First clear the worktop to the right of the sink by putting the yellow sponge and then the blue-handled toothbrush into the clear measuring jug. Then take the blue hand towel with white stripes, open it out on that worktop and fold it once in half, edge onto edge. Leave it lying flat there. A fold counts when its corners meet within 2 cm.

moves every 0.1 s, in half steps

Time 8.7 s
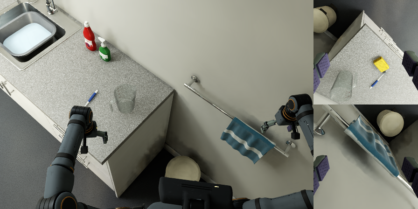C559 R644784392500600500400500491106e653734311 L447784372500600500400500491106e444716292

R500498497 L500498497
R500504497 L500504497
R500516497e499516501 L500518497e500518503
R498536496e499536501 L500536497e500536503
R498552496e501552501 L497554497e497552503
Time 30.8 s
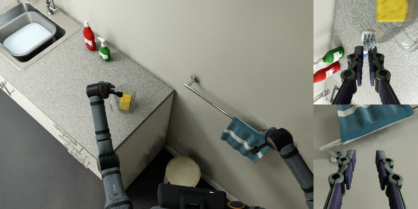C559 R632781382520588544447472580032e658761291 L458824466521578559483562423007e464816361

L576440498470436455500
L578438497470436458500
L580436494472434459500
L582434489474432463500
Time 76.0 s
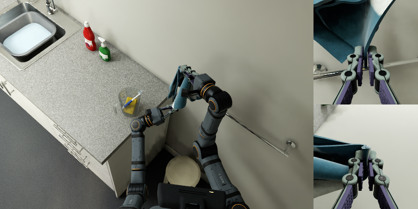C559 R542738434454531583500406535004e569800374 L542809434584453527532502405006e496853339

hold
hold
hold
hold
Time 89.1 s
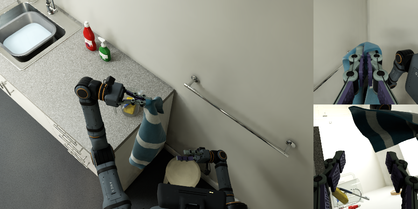C559 R552856389408462488538407505064e609867315 L504726389598500478478500402003e459797363

hold
hold
hold
R499498499
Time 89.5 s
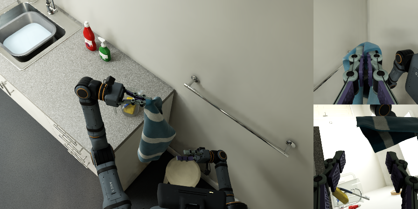C559 R552857389408462488537407505064e609867315 L504726389598500478478500402003e459797363

hold
hold
hold
hold
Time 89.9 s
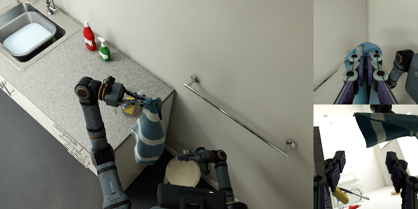C559 R552857389408462488537407505064e609867315 L504726389598500478478500402003e459797363

hold
hold
hold
hold
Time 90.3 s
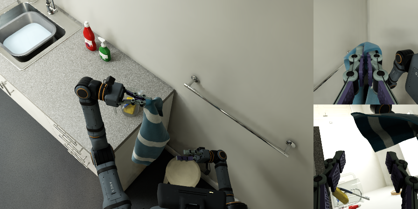C559 R552856389408462488537407505064e609867315 L504726389598500478478500402003e459797363

hold
hold
hold
hold
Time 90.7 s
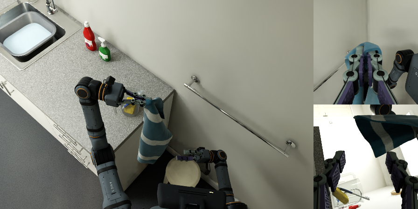C559 R552856389408462488537407505064e609867315 L504726389598500478478500402003e459797363

hold
hold
hold
hold
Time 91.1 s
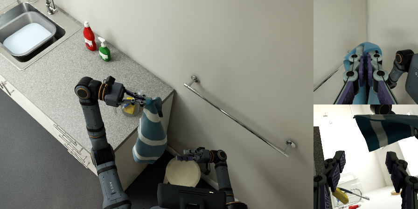C559 R552856389408462488537407505064e609867315 L504726389598500478478500402003e459797363

hold
hold
hold
hold
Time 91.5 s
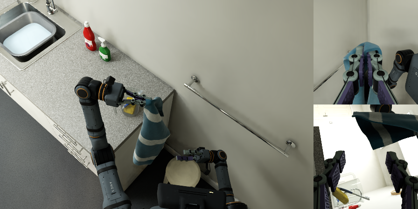C559 R552856389408462488537407505064e609867315 L504726389598500478478500402003e459797363

hold
hold
hold
hold
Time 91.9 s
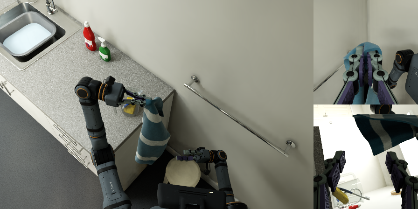C559 R552856389408462488537407505064e609867315 L504726389598500478478500402003e459797363

hold
hold
hold
hold
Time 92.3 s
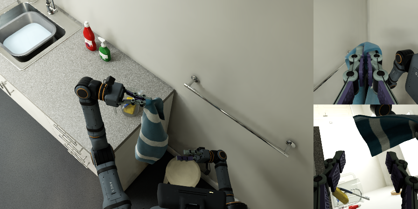C559 R552856389408462488537407505064e609867315 L504726389598500478478500402003e459797363

hold
hold
hold
hold
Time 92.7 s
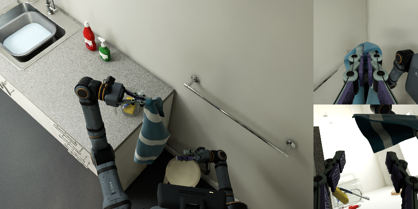C559 R552856389408462488537407505064e609867315 L504726389598500478478500402003e459797363

hold
hold
hold
hold
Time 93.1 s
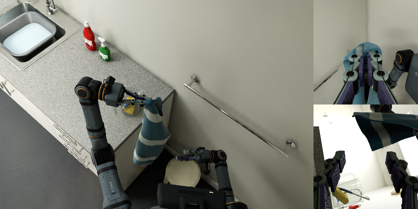C559 R552856389408462488537407505064e609867315 L504726389598500478478500402003e459797363

hold
hold
hold
hold
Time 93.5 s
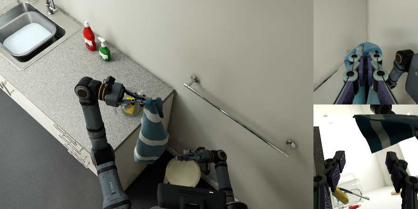C559 R552856389408462488537407505064e609867315 L504726389598500478478500402003e459797363

hold
hold
hold
hold
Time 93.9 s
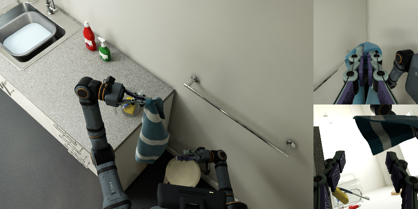C559 R552856389408462488537407505064e609867315 L504726389598500478478500402003e459797363

hold
hold
hold
hold
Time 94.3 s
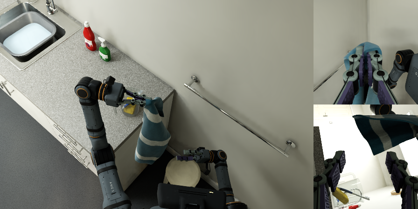C559 R552856389408462488537407505064e609867315 L504726389598500478478500402003e459797363

hold
hold
hold
hold
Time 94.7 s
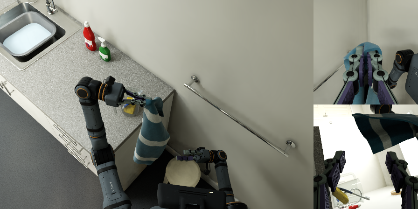C559 R552856389408462488537407505064e609867315 L504726389598500478478500402003e459797363

hold
hold
hold
hold
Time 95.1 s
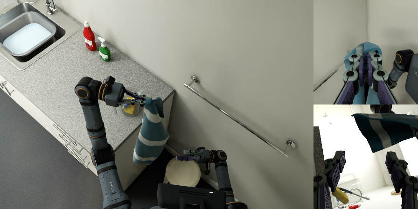C559 R552856389408462488537407505064e609867315 L504726389598500478478500402003e459797363

hold
hold
hold
hold
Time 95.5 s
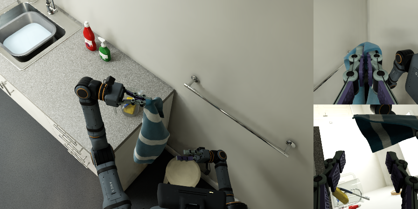C559 R552856389408462488537407505064e609867315 L504726389598500478478500402003e459797363

hold
hold
hold
hold
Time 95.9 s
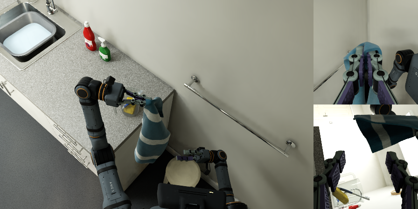C559 R552856389408462488537407505064e609867315 L504726389598500478478500402003e459797363

hold
hold
hold
hold
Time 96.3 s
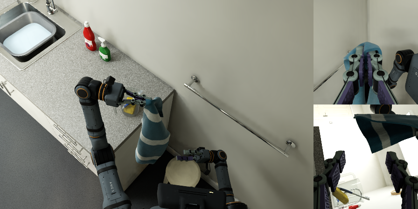C559 R552856389408462488537407505064e609867315 L504726389598500478478500402003e459797363

hold
hold
hold
hold
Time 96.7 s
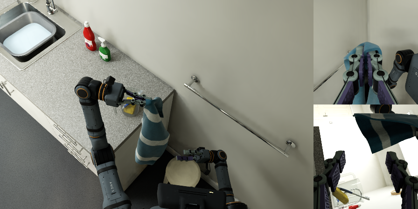C559 R552856389408462488537407505064e609867315 L504726389598500478478500402003e459797363

hold
hold
hold
hold
